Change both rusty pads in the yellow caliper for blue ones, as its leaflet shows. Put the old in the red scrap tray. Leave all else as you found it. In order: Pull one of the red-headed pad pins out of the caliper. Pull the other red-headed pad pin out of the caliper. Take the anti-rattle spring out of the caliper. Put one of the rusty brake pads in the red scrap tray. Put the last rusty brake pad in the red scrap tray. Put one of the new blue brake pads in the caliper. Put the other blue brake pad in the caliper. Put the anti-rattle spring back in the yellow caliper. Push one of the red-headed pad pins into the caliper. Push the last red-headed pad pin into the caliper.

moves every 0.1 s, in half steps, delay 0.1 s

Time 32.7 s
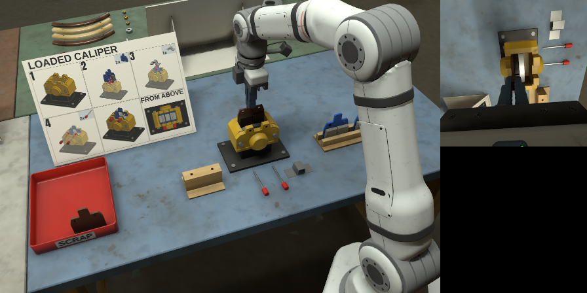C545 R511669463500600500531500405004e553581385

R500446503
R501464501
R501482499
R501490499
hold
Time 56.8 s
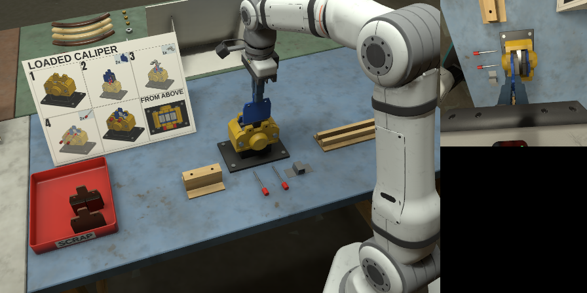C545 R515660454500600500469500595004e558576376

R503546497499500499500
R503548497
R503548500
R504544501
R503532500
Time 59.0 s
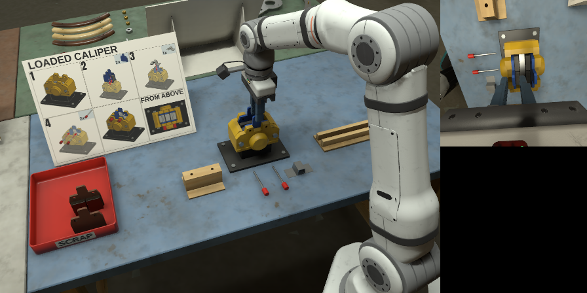C545 R515672454500600499469501595020e556578379

R537480480500456500514
R548496474500442500500
R556510469500432500500
R561518467500428500500
R561522467500428500500
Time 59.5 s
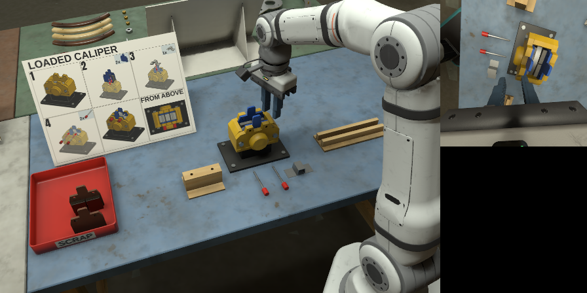C545 R525668448501600499434501575032e562574371

R559524469500428500500
R555532470500428500500
R548542472500430500500
R537560477500430500500
R527578484500432500500
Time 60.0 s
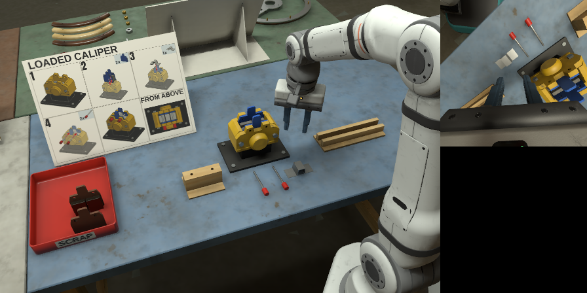C545 R539675441500600500402500521034e567573364

R518586490499442499500
R508580494500454500500
R503564497500468500500
R501544499500480500500
R500522500500488500500
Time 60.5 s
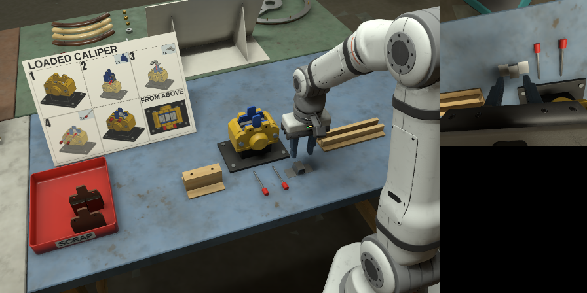C545 R543695438500600499403500474034e565574372

R500508500
hold
hold
R500508500
R500520500
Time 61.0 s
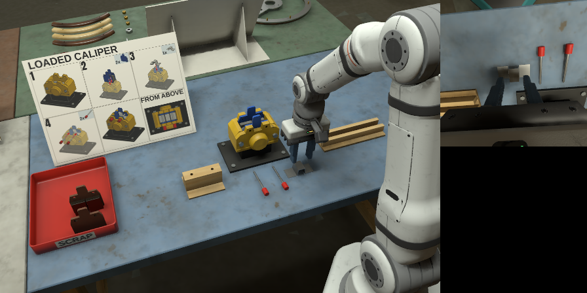C545 R543698438500600500405500469034e564575374

R499536501
R500546503
R500540503
R501528501
R500514500
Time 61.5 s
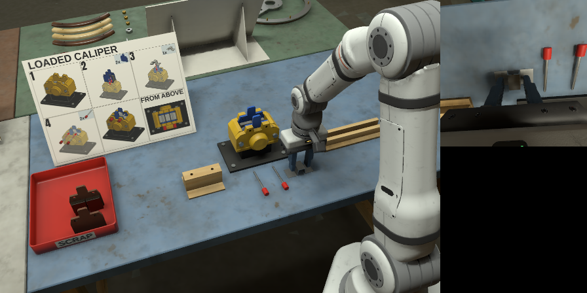C545 R543707438500600499405500469034e562577381

hold
hold
R501498499501500499486
hold
R500500500
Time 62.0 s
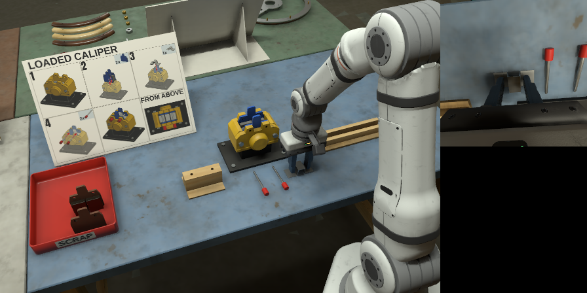C545 R544708438500600500405500469031e562578382

hold
hold
hold
R497490500
R496474501
R494448503
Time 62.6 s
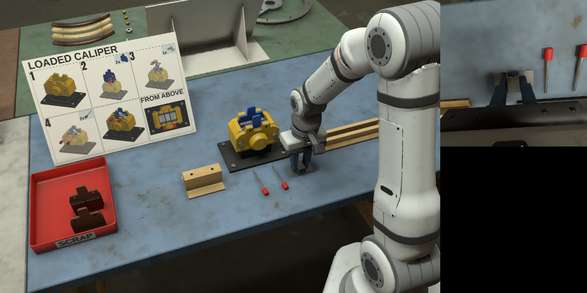C545 R543707438501600500405501469022e562578381

R493428504
R490410507
R487402507499500501500
R486398509
R483398511
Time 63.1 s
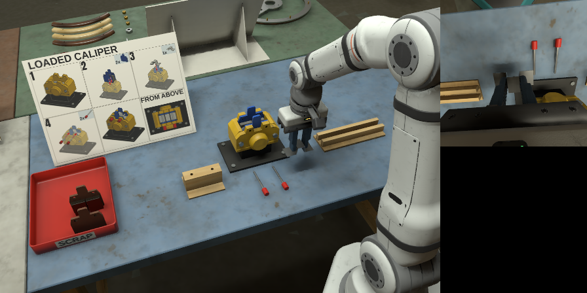C545 R541686440500600500405500469022e565574370

R473404518
R462414527
R445440538
R431464547
R421484554
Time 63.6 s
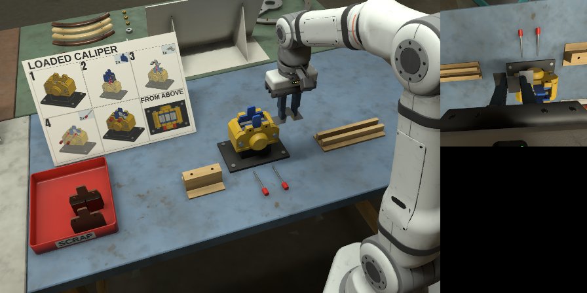C545 R531665446500600500405500469022e566573365

R420494555
R431506547
R445516536
R469522520
R487522510
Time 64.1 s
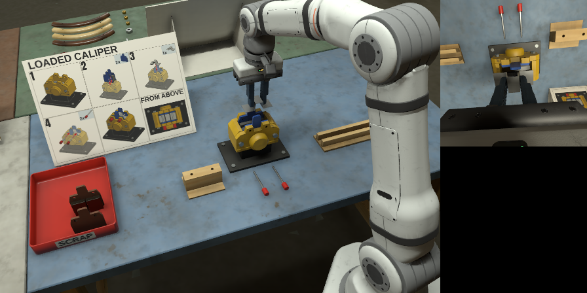C545 R514666458500600499405500469022e556578379

R500516503
hold
hold
hold
R500502497
R499504496
